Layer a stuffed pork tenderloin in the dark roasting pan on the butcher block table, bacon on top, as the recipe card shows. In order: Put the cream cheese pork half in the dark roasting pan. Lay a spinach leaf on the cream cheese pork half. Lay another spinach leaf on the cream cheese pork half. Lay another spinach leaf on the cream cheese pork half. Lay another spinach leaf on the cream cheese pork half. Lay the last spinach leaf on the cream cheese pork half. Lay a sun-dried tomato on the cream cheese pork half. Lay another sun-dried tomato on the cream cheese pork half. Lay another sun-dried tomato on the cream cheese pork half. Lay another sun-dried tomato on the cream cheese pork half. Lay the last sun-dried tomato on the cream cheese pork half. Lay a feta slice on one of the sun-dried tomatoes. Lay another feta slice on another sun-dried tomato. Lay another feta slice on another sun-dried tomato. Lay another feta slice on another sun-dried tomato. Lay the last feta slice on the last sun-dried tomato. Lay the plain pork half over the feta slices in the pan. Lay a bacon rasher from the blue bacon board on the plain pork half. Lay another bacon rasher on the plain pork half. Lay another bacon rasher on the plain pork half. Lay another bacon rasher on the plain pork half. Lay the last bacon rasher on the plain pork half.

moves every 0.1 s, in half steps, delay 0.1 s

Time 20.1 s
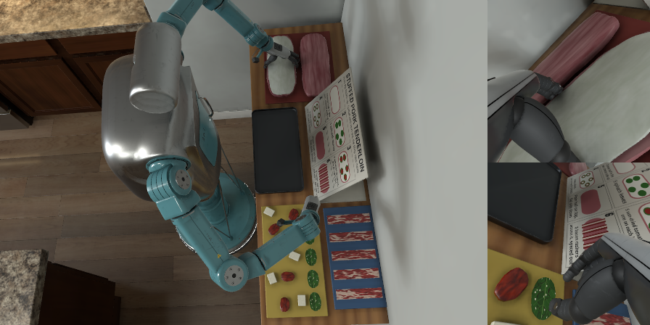C567 R522863346500600499536500593017t515524624i515569625m506543574e458796285 L503872513500600500400500498096t515522618i521387620m504388622e430772527

L498496500
L498482500
L500464500
L504448500t499476507
L502450498
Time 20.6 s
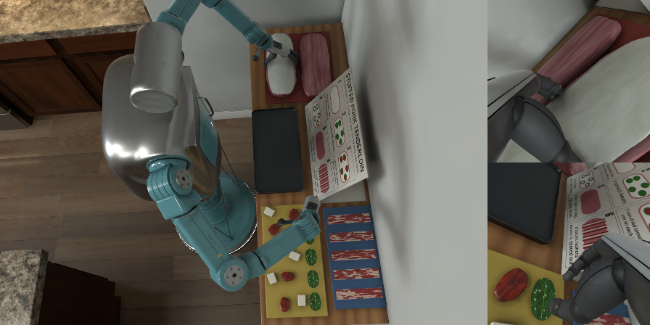C567 R522863346500600499536501593017t515524624i515569625m506543574e458796285 L502867514500600500400500498096t516523618i521388621m504389622e428769529

L502470498
L500488500
hold
hold
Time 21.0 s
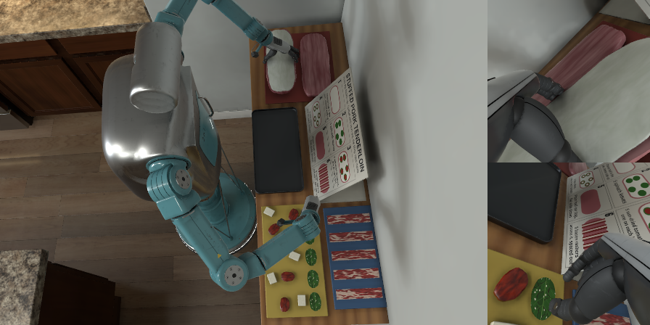C567 R522863346500600499536501593017t515524624i515569625m506543574e458796285 L502863514500600500400500498096t516523618i521388621m504389622e427767529

L498492482
L499490464t499475507i499520506m501509502
L497490446e508502498
L497488434e512504496
